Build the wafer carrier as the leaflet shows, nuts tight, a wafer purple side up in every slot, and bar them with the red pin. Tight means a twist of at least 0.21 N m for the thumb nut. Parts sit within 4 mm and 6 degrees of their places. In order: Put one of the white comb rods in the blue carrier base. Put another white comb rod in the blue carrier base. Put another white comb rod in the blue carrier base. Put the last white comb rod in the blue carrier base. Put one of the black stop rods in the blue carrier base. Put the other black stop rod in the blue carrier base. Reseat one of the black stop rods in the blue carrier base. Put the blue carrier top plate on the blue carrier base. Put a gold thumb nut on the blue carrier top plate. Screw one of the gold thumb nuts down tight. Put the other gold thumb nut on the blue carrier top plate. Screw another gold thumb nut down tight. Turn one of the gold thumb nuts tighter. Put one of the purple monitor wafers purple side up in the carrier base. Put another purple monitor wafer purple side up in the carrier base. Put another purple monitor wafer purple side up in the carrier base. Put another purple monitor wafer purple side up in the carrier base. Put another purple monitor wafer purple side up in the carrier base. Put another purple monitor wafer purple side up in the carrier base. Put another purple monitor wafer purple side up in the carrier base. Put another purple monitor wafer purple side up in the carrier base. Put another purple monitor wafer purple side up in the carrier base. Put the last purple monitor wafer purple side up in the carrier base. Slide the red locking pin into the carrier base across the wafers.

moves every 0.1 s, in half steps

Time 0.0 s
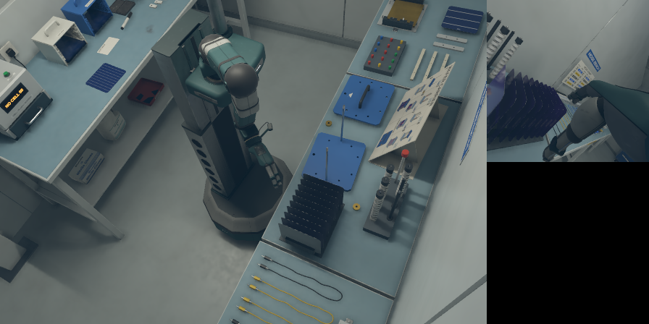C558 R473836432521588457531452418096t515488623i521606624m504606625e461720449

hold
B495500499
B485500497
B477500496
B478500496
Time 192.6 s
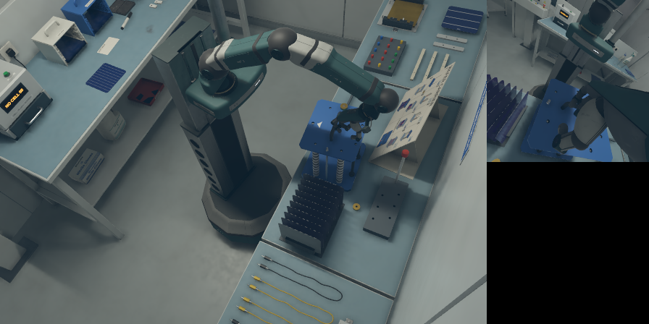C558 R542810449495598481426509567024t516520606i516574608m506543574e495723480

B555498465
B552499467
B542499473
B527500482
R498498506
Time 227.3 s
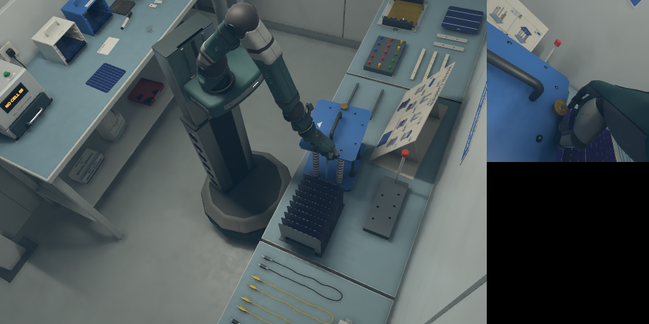C558 R522830447500600500578500437018t517524606i517570607m506543574e465699487

R520500507500496500500
R507498522500494500500
R509498526500494500500
R517500526500494500500
R524500518500494500500
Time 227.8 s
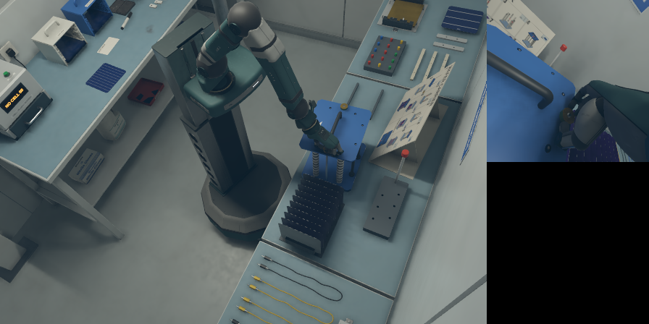C558 R525830451500600500581500441018t516523607i517570607m506543574e467699489

R526500513499494499500t502501500
R514500515500494500500
R496498523500496500500
R476498521500500500500
R467500511
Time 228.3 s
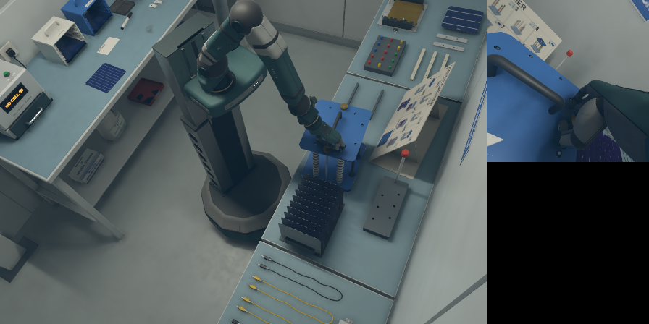C558 R527830456500600500583500444018t518524607i517570607m506543574e467699491

R477502493500504500500t499500500
R492500479500506500500
R493500475501506501500
R484500475500508500500
R476500482
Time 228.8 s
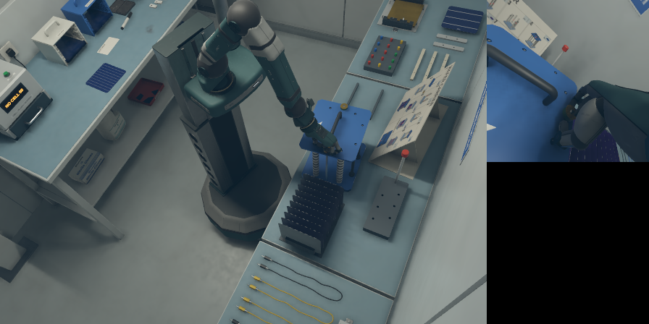C558 R522830452500600500580500441018t517524607i517572608m506543574e466698489

R475500489500506500500
R488500481500506500500i500497500
R504500471500506500500i500496500
R521500473500502500500
R529500488500498500500i500500499
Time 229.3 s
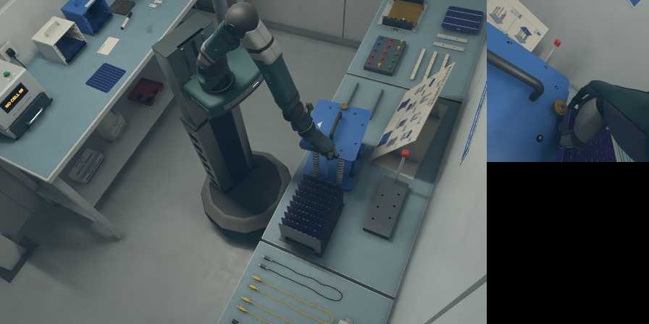C558 R521830447500600500578500437017t517524607i517569608m506543574e465699487

R520500507500496500500i500501500
R507500522500494500500i500501500
R506498527500494500500
R514500526500494500500t503500500
R524500518500494500500t503500499
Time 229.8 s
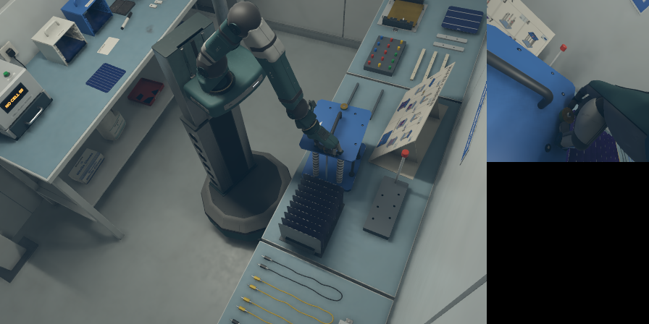C558 R525830451500600500581500441018t515523607i517569608m506543574e467699489

R526500513500494500500t503501499
R515498516500494500500
R496498523
R476500521t499501500
R467500511500502500500t499500500
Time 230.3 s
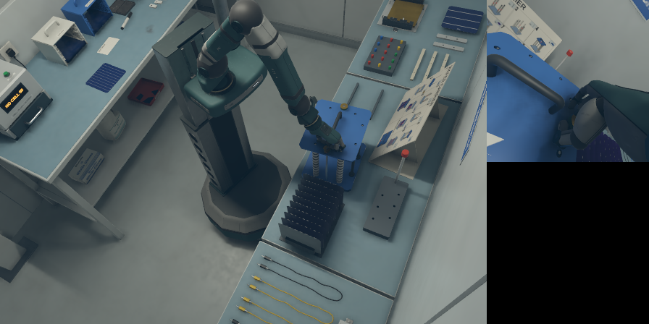C558 R526830456500600500583500444017t518524606i517569608m506543574e467699491

R477500493500504500500
R492500479500506500500t499500500
R491500474500506500500
R484500475500508500500
R478500483
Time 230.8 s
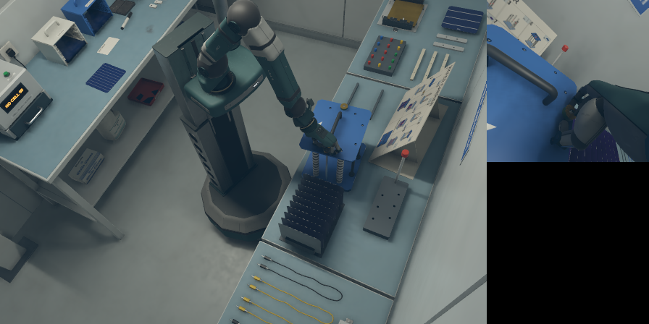C558 R522830452500600500580500441018t517524606i517572608m506543574e466698489

R477500487500506500500
R486500480500506500500i500497499
R502500470500506500500i500496498
R520500475500502500500i500498499
R531500490500498500500
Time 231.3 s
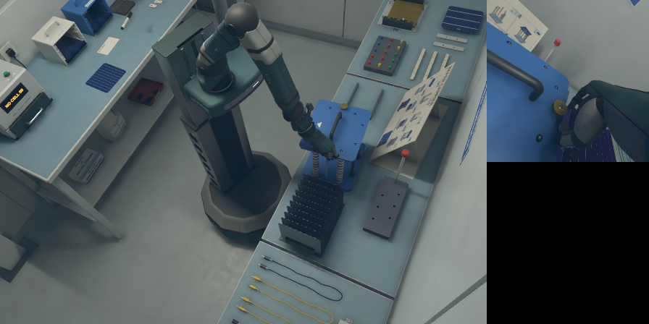C558 R521830447500600500578500437017t517524606i517569607m506543574e465699487

R521500516500494500500i500501501
R505500534500492500500
R499498528t503500500
R499500513
hold
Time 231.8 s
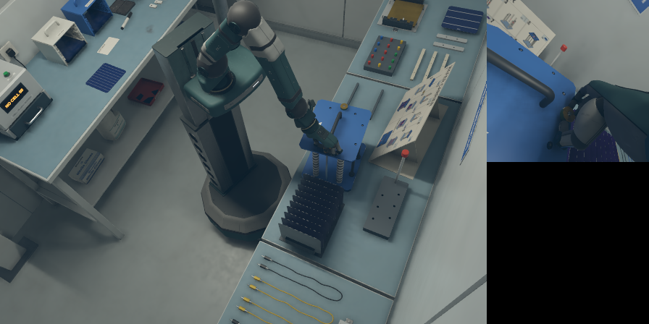C558 R524830452500600500580500441018t517524606i517570608m506543574e466699489

hold
R501500501495490503500t500499500i500502500
R501500501488480508500
R501502501485476508500
R501500501485476508500
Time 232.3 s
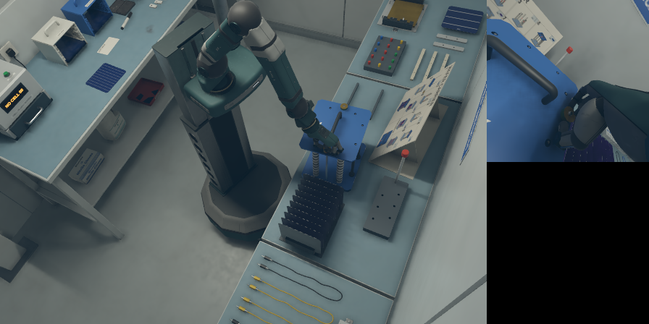C558 R524830451496600493586500450020t517523606i517572608m506543574e467699489

R501500501485476508500
R500500500483476507500
R500500500483478507500
R499500501483478507500
R499500501482478505500
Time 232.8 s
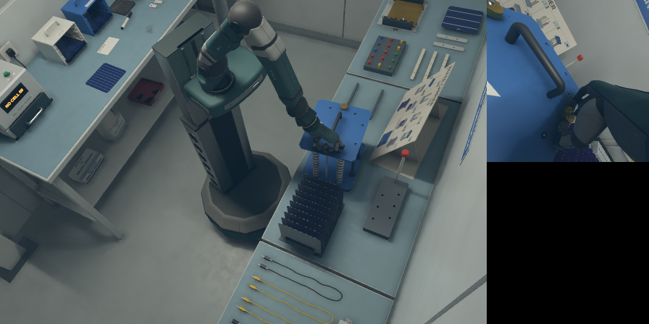C558 R524830451493597478595500469020t517523606i517572608m506543574e467699490

R501500501480476504500
R501500501480476504500
R500500500480478504500
R500500500487486502500
hold
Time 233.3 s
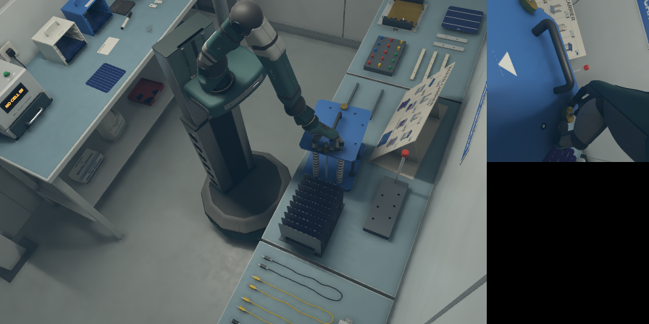C558 R524830450495592462599500488020t517523606i517572608m506543574e468699490

hold
Rt500506500i500494500
Rt500512500i501488500
Rt500507500i500496500
Rt500502498i500499498m500500499
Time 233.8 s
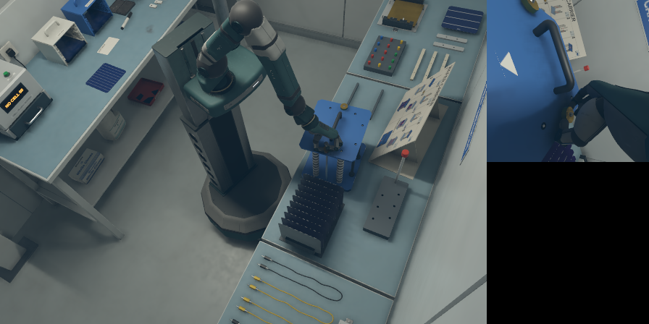C558 R524830451496592462599500488012t517528607i517566608m506543574e468699490

Rt501508495i502494495m500500497
Rt502514493i503487492
Ri502488494m500500497
Rt501516494i502485494m500500497
Rm500500497
R500498500m500500497
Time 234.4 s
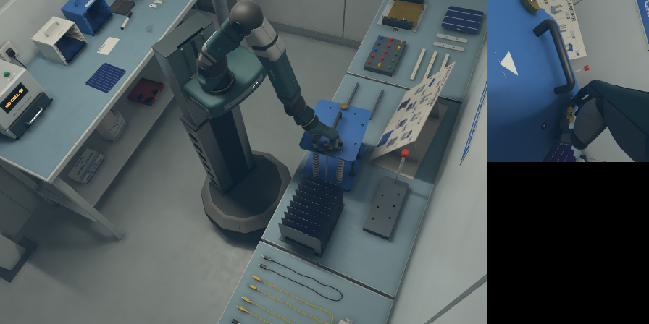C558 R524830451496592462599500488010t517529606i518565607m506543569e468699490

Rt502517493m500500497
R500500500503502500500t502517492m500500497
R501500499508510499500
R500500497517520499500m500500497
R500500497521524497500
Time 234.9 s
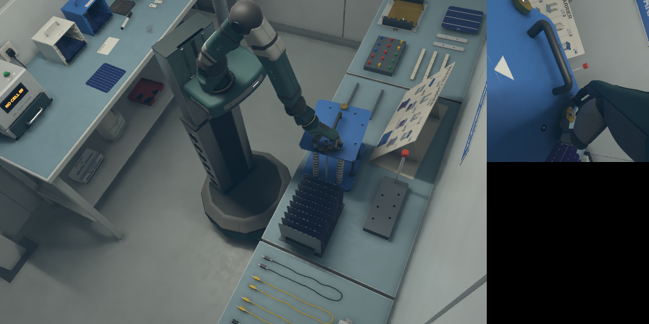C558 R524830451494594468598500481010t517529606i517565607m506544565e468699490

R500500497521526494500
R500500497519526493500m500502499
R500502497518526495500
R500502497518526495500
R499502499518526495500
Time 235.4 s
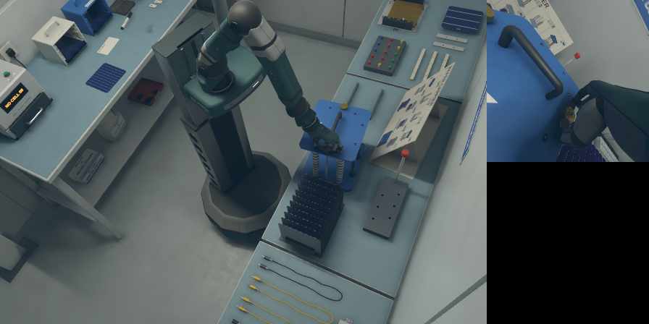C558 R524830451495599485592499460011t517529606i517565607m506545563e467699490

R500502500517526493500
R500502500515526492500
R500500497516526491500
R500500497516526491500
R500500497515526489500
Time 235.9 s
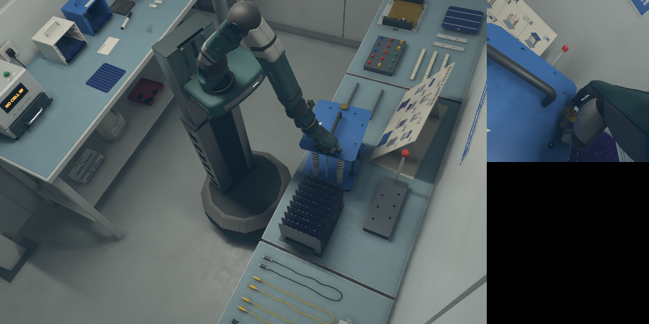C558 R524831452501600501580500440011t516529606i518565607m506545563e467699489

R500500497513524488500
R500500497513524488500
R500500497512524489500
R500500497509516492500
hold
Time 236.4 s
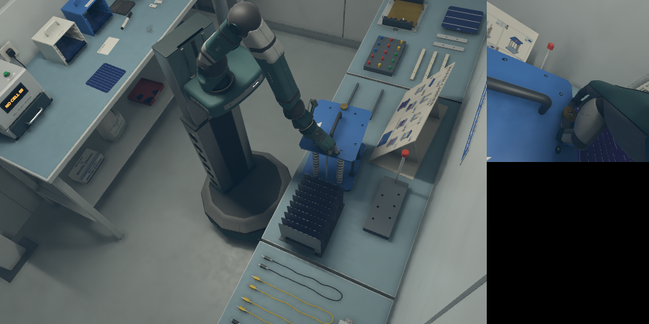C558 R524831452511599510567500426011t516530606i518565607m506545563e467699488

hold
R500500497504510496500
R500500497509518490500
R499500499512524487500
R499500499512524484500
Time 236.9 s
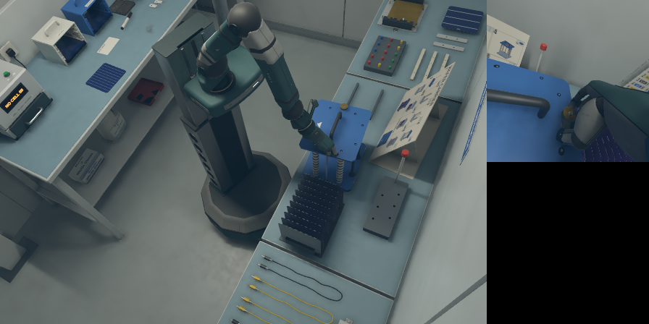C558 R524831452519597513559500419011t516530606i518565607m506545563e467700488

R499500499512524484500
R499500499510522485500
R500500497506514490500
hold
hold
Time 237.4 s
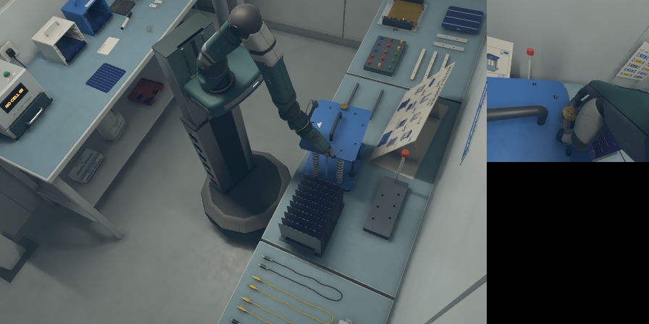C558 R525830452531594516546500411012t515529607i517565608m506545563e467700487

Rt504512495i502489495
Rt501504499i500496499
Rt500499500i500501500
R499500499t500497500i500503500
Rt499495499i499504499
Rt500494500i499505500m500499505
Rt501495500m500498507
Rt502498500m500498507
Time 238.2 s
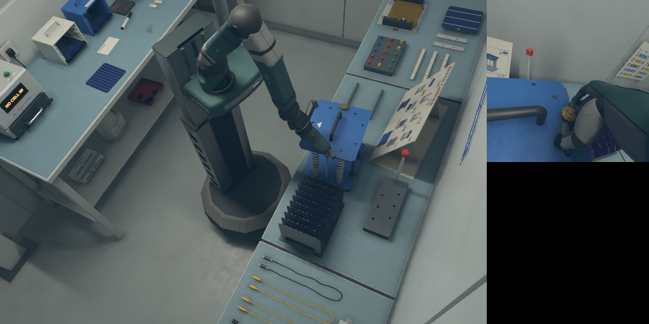C558 R525830452531594516546500411021t516522606i517571608m506544568e467700487

Rt501500500m500500506
Rm500500505
R500500500
hold
hold
R500500500496490507500
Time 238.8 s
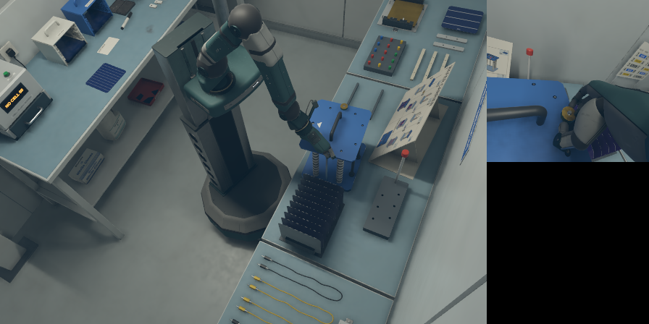C558 R525830452530594516547500412020t516522606i517571608m506543574e467700487

R501500499491480513500
R503500500488476516500
R503500500488476516500
R500500500490476515500
R500498500490476515500
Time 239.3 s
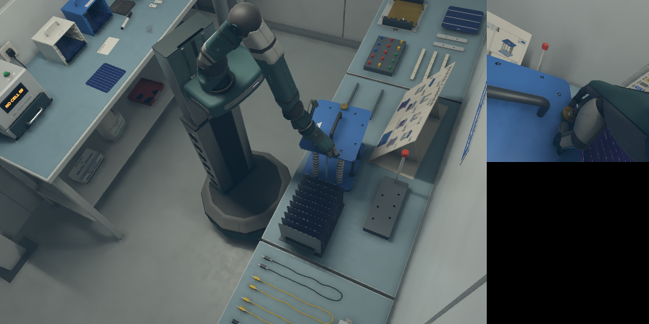C558 R524831452514598511564500423020t516522606i517571608m506543574e467700488

R500498500488476513500
R501500501487476512500
R501500501488476511500
R500500500488478511500
R500498500488478511500
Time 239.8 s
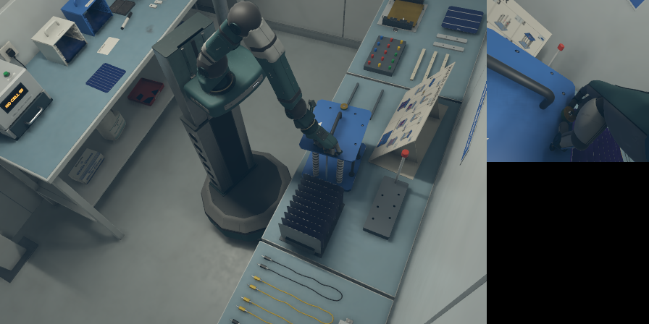C558 R524831452503600502578500437020t516522606i517571608m506543574e467699489

R500500500486476509500
R501500501486476509500
R501500501486476509500
R500500500485476508500
R500500500483476507500
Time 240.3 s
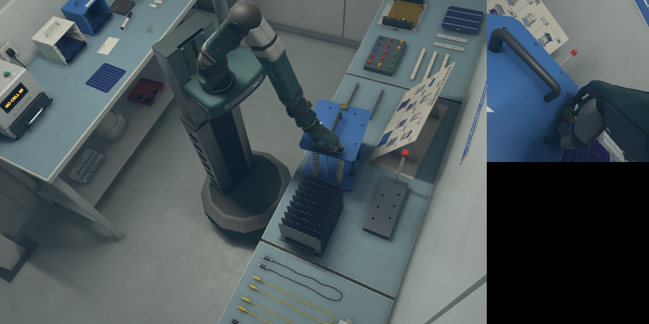C558 R524831451495599488590500457020t516522606i517572608m506543574e467699489

R500500500483476507500
R501500501483476507500
hold
R499500501496494502500
hold
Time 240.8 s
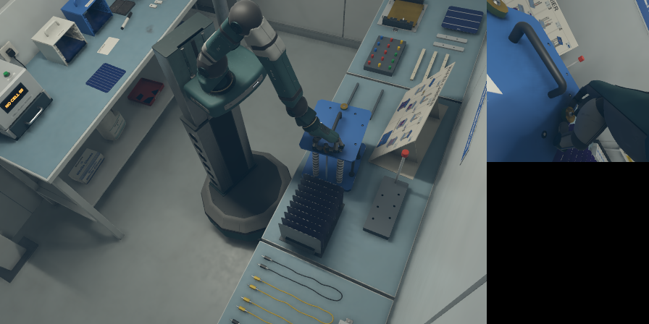C558 R524830451493597478595500470021t516522606i517572608m506543574e467699490

Rt501512500i501488500
hold
Ri501493500
Rt500499498i500498498
Rt501505496i502492495m500500497
